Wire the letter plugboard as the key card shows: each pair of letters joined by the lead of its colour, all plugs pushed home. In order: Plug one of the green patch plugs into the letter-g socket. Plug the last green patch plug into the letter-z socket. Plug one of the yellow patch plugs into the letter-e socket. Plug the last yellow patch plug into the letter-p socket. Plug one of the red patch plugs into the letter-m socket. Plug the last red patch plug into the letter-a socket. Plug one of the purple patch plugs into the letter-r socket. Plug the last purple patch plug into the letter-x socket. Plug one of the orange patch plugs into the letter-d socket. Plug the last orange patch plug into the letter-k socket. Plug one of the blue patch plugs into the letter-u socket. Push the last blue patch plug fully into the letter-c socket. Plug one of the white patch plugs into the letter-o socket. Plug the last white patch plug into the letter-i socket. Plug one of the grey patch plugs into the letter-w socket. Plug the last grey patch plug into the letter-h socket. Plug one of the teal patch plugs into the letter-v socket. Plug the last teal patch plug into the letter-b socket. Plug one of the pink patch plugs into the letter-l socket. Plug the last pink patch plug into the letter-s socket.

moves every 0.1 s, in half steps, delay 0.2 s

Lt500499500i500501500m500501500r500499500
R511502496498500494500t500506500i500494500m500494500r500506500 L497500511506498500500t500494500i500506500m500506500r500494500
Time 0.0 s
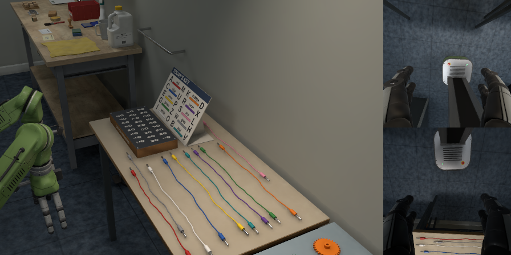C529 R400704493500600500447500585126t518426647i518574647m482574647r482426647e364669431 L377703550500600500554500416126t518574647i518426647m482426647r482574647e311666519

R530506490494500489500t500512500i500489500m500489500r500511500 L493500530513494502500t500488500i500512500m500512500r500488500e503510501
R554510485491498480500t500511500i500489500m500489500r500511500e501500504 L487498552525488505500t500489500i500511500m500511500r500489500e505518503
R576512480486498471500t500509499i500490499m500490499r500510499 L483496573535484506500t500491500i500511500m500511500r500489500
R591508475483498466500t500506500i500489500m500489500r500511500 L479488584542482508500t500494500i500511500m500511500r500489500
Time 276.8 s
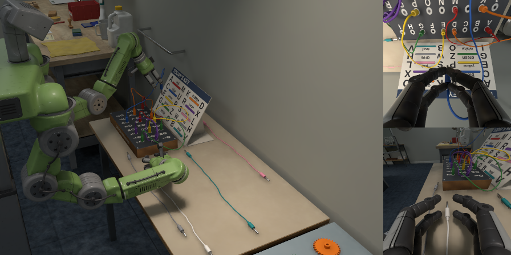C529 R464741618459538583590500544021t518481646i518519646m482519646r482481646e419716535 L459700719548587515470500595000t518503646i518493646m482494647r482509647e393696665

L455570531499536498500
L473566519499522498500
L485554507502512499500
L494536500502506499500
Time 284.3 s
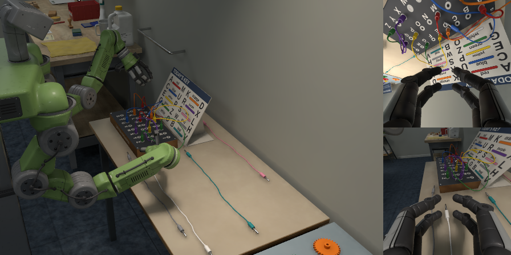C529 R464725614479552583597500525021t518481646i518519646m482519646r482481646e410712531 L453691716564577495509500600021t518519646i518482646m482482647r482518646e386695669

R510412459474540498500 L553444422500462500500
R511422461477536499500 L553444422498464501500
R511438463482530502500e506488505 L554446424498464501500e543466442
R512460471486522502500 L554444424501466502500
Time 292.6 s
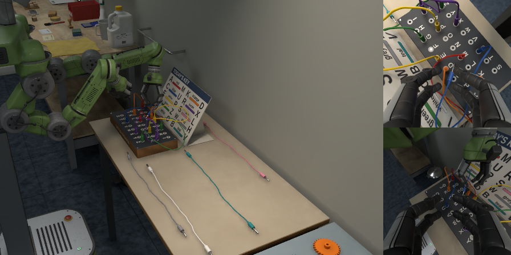C529 R425701698512572568598501482021t518481646i518519646m482519646r482481646e367709631 L455727726492592462402500520021t518519646i518482647m482482647r482518646e384676731

Li500494501
Li500493500
Li500494500
Li500494500
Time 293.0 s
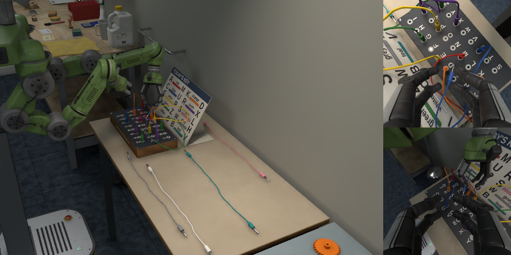C529 R425701698512573568598501482021t518481646i518519646m482519646r482481646e367709631 L455727726492592462402500520030t518519646i518473647m482482647r482518646e384676731

Li500494500
Li500494500
Li500494500
Li500494500
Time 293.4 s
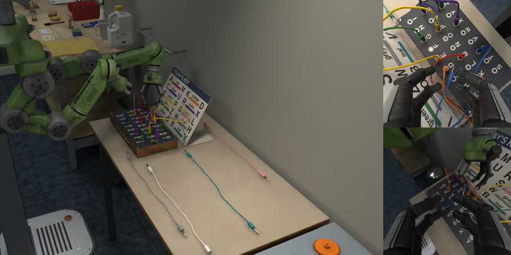C529 R425701698512573568598501482021t518481646i518519646m482519646r482481646e367709631 L455727726492592462402500520036t518519646i518467647m482482647r482518646e384676731

Li500494499
hold
L494500500498500501500
L482500504496498501500
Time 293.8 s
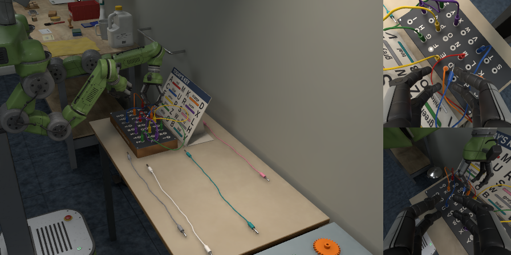C529 R425701698512573568598501482021t518481646i518519646m482519646r482481646e367709631 L455727726492592462402500520042t518519646i518460646m482482647r482518646e384676731

L473502508494498502500
L475506508492500501500
L483512505490500501500
L490522503490500503500
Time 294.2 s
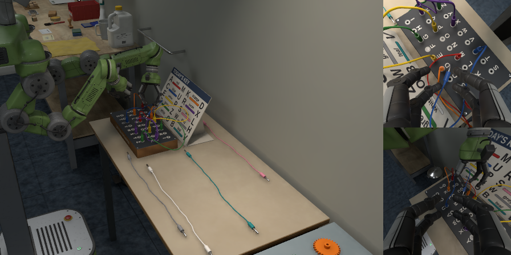C529 R425701698512572568598501482021t518481646i518519646m482519646r482481646e367709630 L451728727492591459402500519043t518519646i518460646m482482647r482518646e381678732

L496526501492500502500
L502522499494500502500
L504514499
L508510498
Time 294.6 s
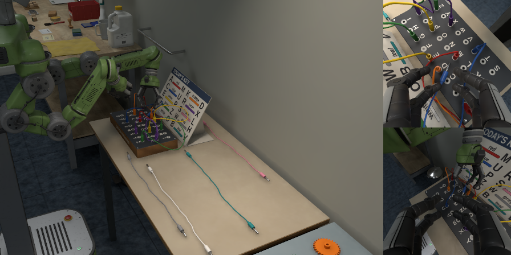C529 R425702698512572568598501482021t518481646i518519646m482519646r482481646e367709630 L450733727490588453402500519043t518519646i518460646m482482647r482518646e382680734

L511510496
L510510497
L508508498
L504506499
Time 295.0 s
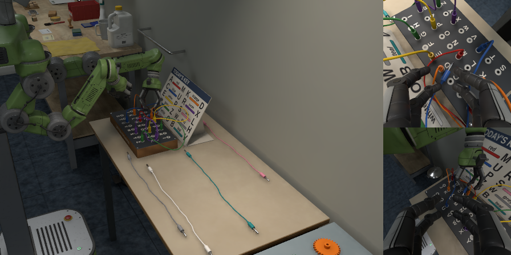C529 R425701698512572568598500482021t518481646i518519646m482519646r482481646e367709630 L453736727490588453402499519043t518519646i518460646m482482647r482518646e385680735

L499504498
hold
hold
hold
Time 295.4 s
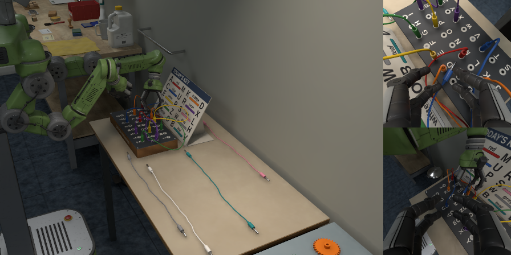C529 R425701698512572568598500482021t518481646i518519646m482519646r482481646e367709630 L454737727490588453402500519043t518519646i518460646m482482647r482518646e385680735

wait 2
L495500497
L492500494 B502501500
L489498491 B505502500
L488498487 B508504500
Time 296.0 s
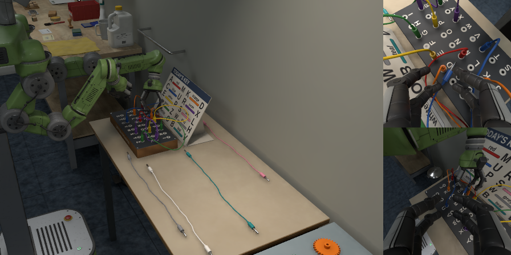C529 R425701698512572568598500482021t518481646i518519646m482519646r482481646e367709631 L453737726490588453402500519043t518519646i518460646m482482647r482518646e385681734

L486500483 B510505500
L484500482 B511505500
L479500481 B513505500
L478498478 B513506500
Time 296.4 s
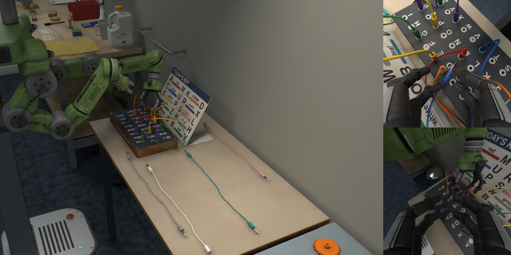C529 R428702702512573568598501482021t518481646i518519646m482519646r482481646e370709634 L453737726491588453402500519043t518519646i518460646m482482647r482518646e384683736

L478498476 B513506500
L478498478 B513506500
L481498479 B513506500
L484500482 B511505500
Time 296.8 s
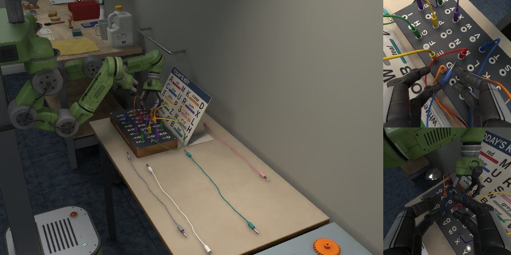C529 R432701706512572568598501482021t518481646i518519646m482519646r482481646e374709639 L453737726491588454402500519043t518519646i518460646m482482647r482518646e384685738

L485500486 B509504500
L488498487 B506503500
L491498490 B504502500
L494498495
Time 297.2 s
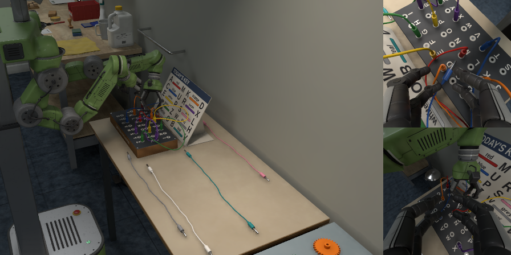C529 R435702710512573568598501482021t518481646i518519646m482519646r482481646e376709642 L453737727491588453402500519043t518519646i518460646m482482647r482518646e384687739

hold
hold
hold
L498500501498500501500
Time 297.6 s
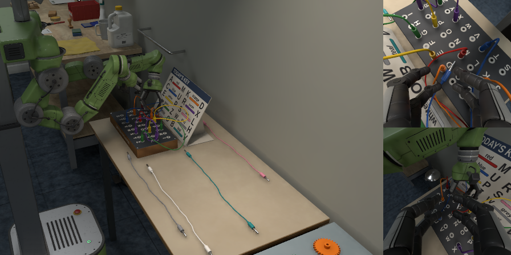C529 R435701710512572568598500482021t518481646i518519646m482519646r482481646e377709643 L453737727490588453402500519043t518519646i518460646m482482647r482518646e384686739

L504500499490502501500
Re503498501 L508500498482504502500e524502516
L511500496478506503500
L510502497477506505500
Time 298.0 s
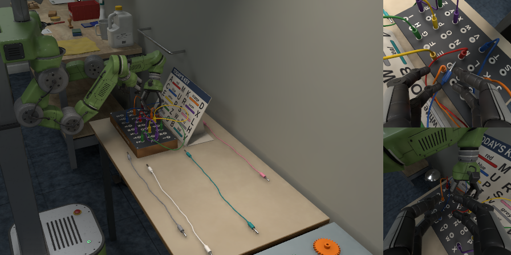C529 R435701710512572568598500482021t518481646i518519646m482519646r482481646e377709643 L454737726489584447402500521043t518519646i518460646m482482647r482518646e386686741

L506508500475506506500
L501516504473506507500
L500516506477506505500
L499512504482504504500
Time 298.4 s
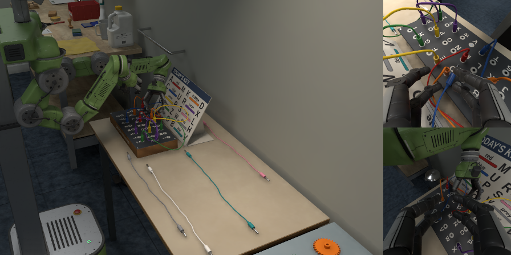C529 R435701710512572568598500482021t518481646i518519646m482519646r482481646e377709643 L456739726481572433403499526043t518519646i518460646m482482647r482518646e394683747

L496508501
L496506499
hold
hold
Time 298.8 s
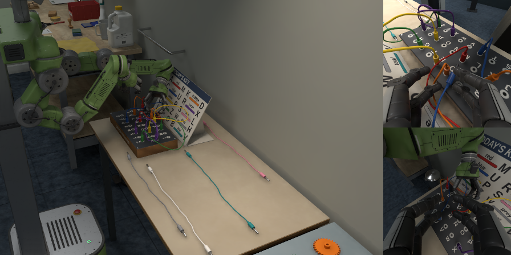C529 R434701710512572568598500482021t518481646i518519646m482519646r482481646e376709643 L456740726479566428404500528043t518519646i518460646m482482647r482518646e397681749

Lm500504500r500501500
Lm500508497
Lm500508497
Lm500508497r500500501
Lm500508496
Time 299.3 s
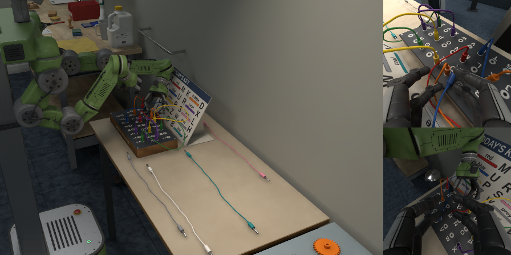C529 R435701710512572568598500482021t518481646i518519646m482519646r482481646e377709643 L456740726479566428404500528043t518519646i518460646m482488645r482520646e398681749

Lm500508496
Lm500507497
Lm500506498
Lm500506498
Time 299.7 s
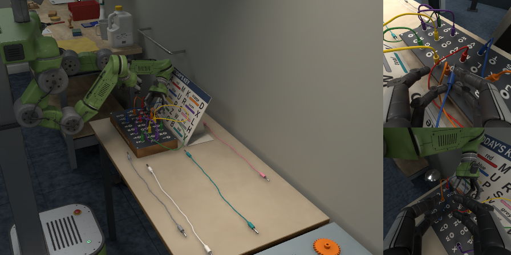C529 R435701710512572568598500482021t518481646i518519646m482519646r482481646e377709643 L456740726479566428404500528043t518519646i518460646m482496641r482519646e398681749

Lm500506498
Lm500506497
Lm500507496
Lm500507496
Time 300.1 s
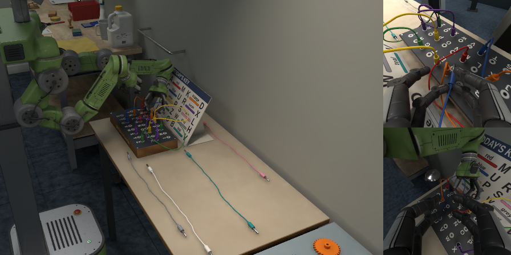C529 R435701710512572568598500482021t518481646i518519646m482519646r482481646e377709643 L456740726479566428404500528043t518519646i518460646m482499640r482519646e398681749

Lm500493503
Lm500492504
Lm500492504
Lm500493502
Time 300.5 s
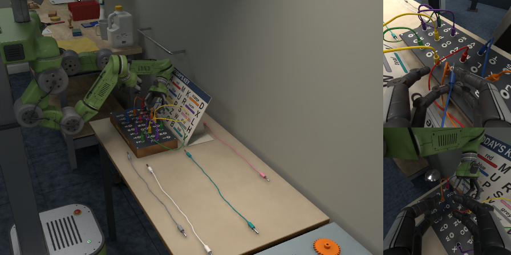C529 R435701710512572568598500482021t518481646i518519646m482519646r482481646e377709643 L456740726479566428404500528043t518519646i518460646m482496642r482519646e398681749

Lm500494501
Lm500495501
Lm500494501
Lm500494501
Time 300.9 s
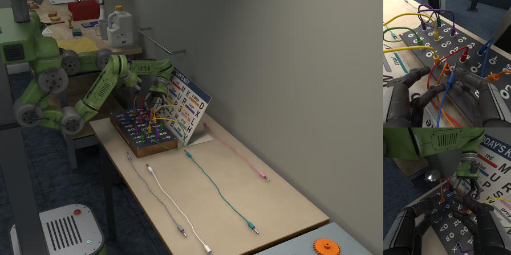C529 R435701710512572568598500482021t518481646i518519646m482519646r482481646e377709643 L456740726479566428404500528043t518519646i518460646m482489644r482519646e397681749

Lm500494501
hold
hold
hold
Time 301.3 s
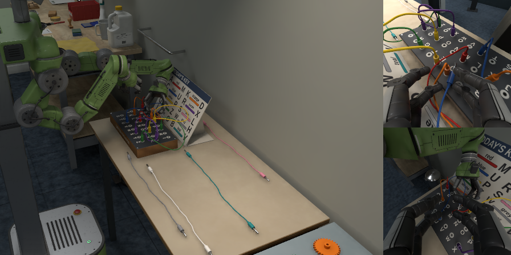C529 R435701710512572568598500482021t518481646i518519646m482519646r482481646e377709643 L456740726479566428404500528043t518519646i518460646m482483645r482519646e397681749

L493502498
hold
L491502497r500501500
L488506495
L490508495
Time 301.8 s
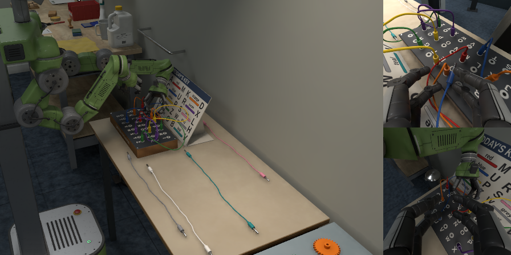C529 R435702710512572568598501482021t518481646i518519646m482519646r482481646e377709643 L456740726479566428404500528043t518519646i518460646m482482645r482518646e397681749

Lm500499500
Lr500502501
Lm500498501r500501501
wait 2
Lm500507498r500497501
Lm500508498
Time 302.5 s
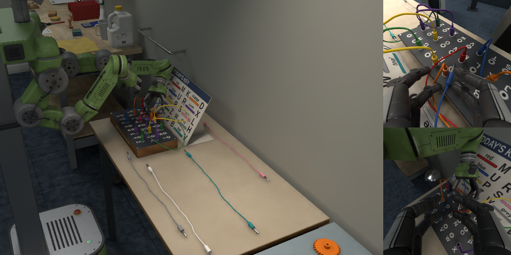C529 R434701710512572568598500482021t518481646i518519646m482519646r482481646e377709643 L455740726479566428404500528043t518519646i518460646m482482645r482517645e396682749

hold
Lm500503499r500499500
hold
hold
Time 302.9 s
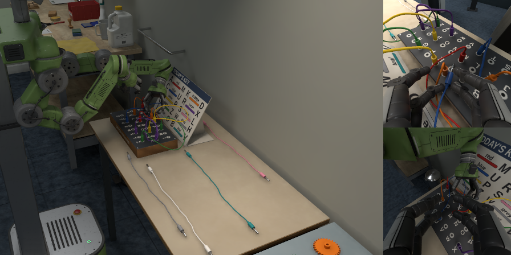C529 R434701710512572568598500482021t518481646i518519646m482519646r482481646e377709643 L455740726479566428404500528043t518519646i518460646m482489643r482515645e396682749

hold
hold
hold
Lt500495500i500505500m500498503r500498501
hold
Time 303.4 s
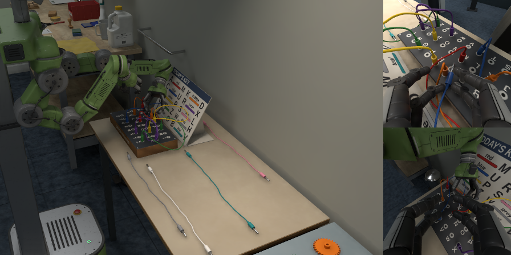C529 R434701710512572568598500482021t518481646i518519646m482519646r482481646e377709643 L455740726479566428404500528043t518519646i518460646m482489643r482516645e396682749

Lt500495500i500505500m500499503
Lt500495500i500505500m500502501r500498501
Lt500496500i500505500m500502501r500497501
Lt500495500i500505500m500503501
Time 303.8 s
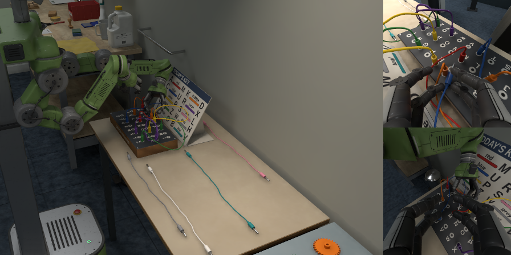C529 R434701710512572568598500482021t518481646i518519646m482519646r482481646e377709643 L455740726479566428404500528031t518512646i518465646m482489646r482515646e396682749

Lt500496500i500505500m500504500r500496500
Lt500495500i500505500m500505500r500495500
L494510495t500495500i500504500m500505500r500495500
Lt500495500i500504500m500499500r500499500
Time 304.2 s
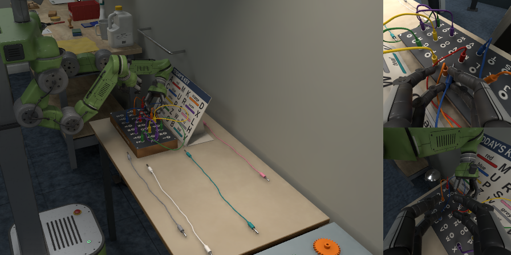C529 R434701710512572568598500482021t518481646i518519646m482519646r482481646e377709643 L455740726479566428404500528019t518506646i518471646m482491647r482514647e396682749

Lt500495500i500504500
Lt500497500i500504500m500499499r500500499
Li500504500
Lt500501500i500504500
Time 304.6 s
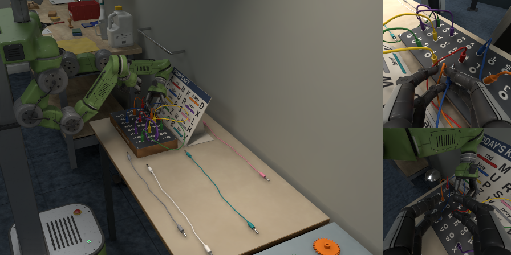C529 R434701710512572568598500482021t518481646i518519646m482519646r482481646e377709643 L455740726479566428404500528009t518501647i518476646m482491646r482514646e396682749

Lt500501500i500504501m500499501r500501501
Lt500500499i500504500r500501501
Lt500499500i500505500
L493508498t500501500i500505500m500498501
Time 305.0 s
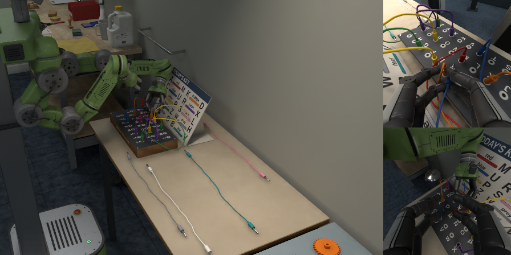C529 R434701710512572568598500482021t518481646i518519646m482519646r482481646e377709643 L455740726479566428404500528005t518501646i518480647m482491646r482514646e396682749

L489508499i500505500
L485508500t500501500i500505500e487520500
L481506500i500505500r500502501e485526499
L481506500i500505500e487522498
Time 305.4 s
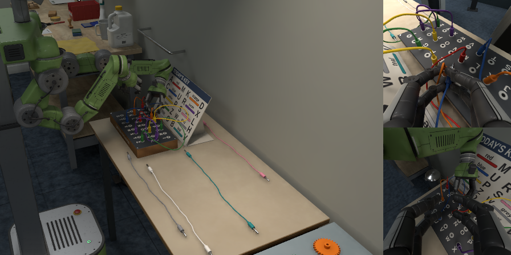C529 R435701710512572568598501482021t518481646i518519646m482519646r482481646e377709643 L455740726480566428404501527000t518502646i518486647m482489646r482514646e395683749

L484508501t500499500i500503499m500502499r500499500
L485508499t500494497i500512495m500509496r500491497
L487508498501502502500
hold
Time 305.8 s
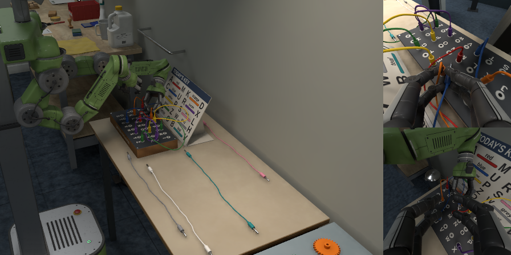C529 R435702710512572568598501482021t518481646i518519646m482519646r482481646e376708643 L453740727480566427404501527001t518500646i518483648m482491646r482512646e393685749

hold
hold
Lt500505499i500495500
hold
Lt500507500i500495500
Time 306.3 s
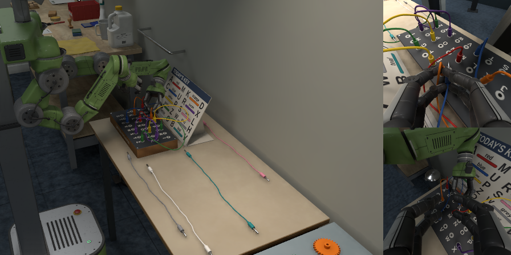C529 R435701710512572568598501482021t518481646i518519646m482519646r482481646e376708643 L453740727480566427404501527000t518497644i518483648m482493645r482511645e393685749

Lt500509502i500494500m500506498
Lt500510503i500494500r500498499
Lt500511503i500493501m500505499r500497499
Li500493501
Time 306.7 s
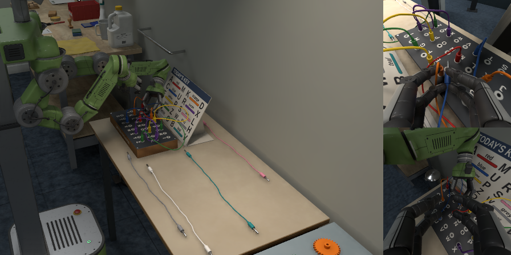C529 R434701710512572568598500482021t518481646i518519646m482519646r482481646e376708643 L452740727480566427404501528015t518507645i518476648m482492645r482510645e393685749

Li500493501
Lt500501500i500494500
Li500494500
Lm500503499
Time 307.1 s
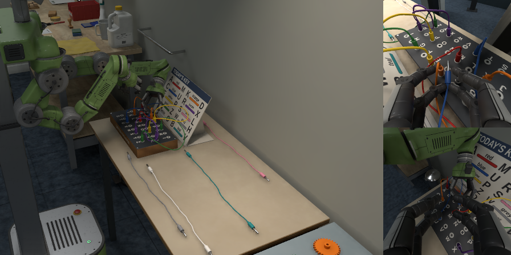C529 R435701710512572568598500482021t518481646i518519646m482519646r482481646e376708643 L453740727480566428404501528032t518516647i518468649m482493645r482511645e393685749

hold
R500500500 L493504498
R517502507e523504512 L495494497
R538504515498498501500e545504523 L497478499504500499500e497496497
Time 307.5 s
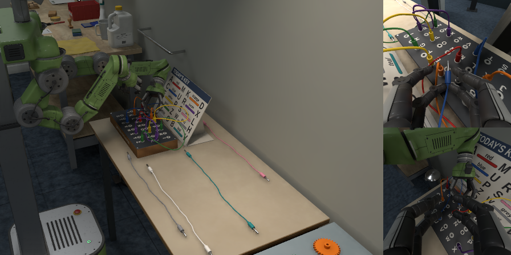C529 R435701710512572568598500482021t518481646i518519646m482519646r482481646e377708643 L453740727479566428404501528037t518516647i518463649m482492645r482511645e393685749

R564504522496494501500e567494533 L512454505510498497500e501484496
R582502526496490499500e580482535 L525434511516498497500e511464496
R596496524496488499500e593470535 L541418518527498493500i500500499r500498499
R604492515496486499500 L553412523539498490500i500499499r500498499
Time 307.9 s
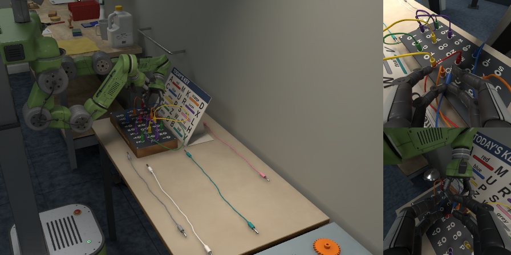C529 R450703716507575566599501488021t518481646i518519646m482519646r482481646e390707649 L457730729482573434404500527037t518516647i518463649m482494645r482509645e393682748

R608488502499486498500 L558412524548502487500i500499499
R608488484503490497500 L555420522554506485500i500499499
R601492462509496495500 L548432520553510483500
R593494441515500495500 L541440516553514481500e522460457
